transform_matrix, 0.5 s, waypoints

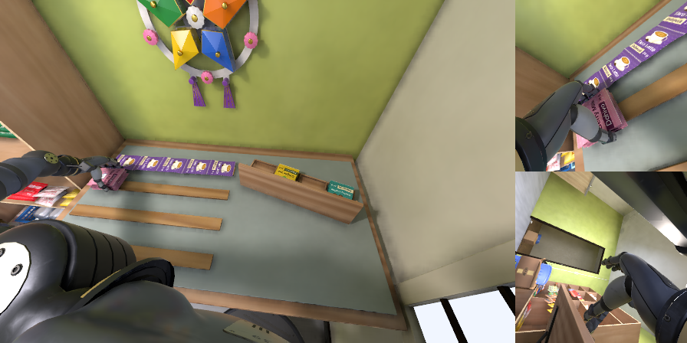R -10 203 -26, 7 100 -1, -94 7 33, 96, tips 15 -12 123, 21 106 124, 4 106 125, -13 107 122, -28 104 102. L 292 732 41, 3 -2 -100, -94 -34 -2, 79, tips 16 0 125, 21 -93 126, 4 -94 125, -13 -93 121, -27 -93 108. Base. Head 26 49. Camera 121 34 602, 60 29 -75, 44 -90 0
right matrix: -0.327 -0.942 0.072 -0.010 0.019 0.070 0.997 0.203 -0.945 0.328 -0.005 -0.026; gripper: 0.096; thumb: 0.015 -0.012 0.123; index: 0.021 0.106 0.124; middle: 0.004 0.106 0.125; ring: -0.013 0.107 0.122; little: -0.028 0.104 0.102
left matrix: 0.344 -0.938 0.026 0.292 -0.938 -0.345 -0.022 0.732 0.030 -0.017 -0.999 0.041; gripper: 0.079; thumb: 0.016 0.000 0.125; index: 0.021 -0.093 0.126; middle: 0.004 -0.094 0.125; ring: -0.013 -0.093 0.121; little: -0.027 -0.093 0.108
base: 0.000 0.000 0.000
head: 0.450 0.849

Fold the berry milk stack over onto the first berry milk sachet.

left matrix: 0.355 -0.934 0.042 0.292 -0.935 -0.353 0.042 0.730 -0.024 -0.054 -0.998 0.038; gripper: 0.092; thumb: 0.016 0.010 0.123; index: 0.021 -0.103 0.125; middle: 0.004 -0.104 0.125; ring: -0.013 -0.102 0.121; little: -0.028 -0.103 0.102
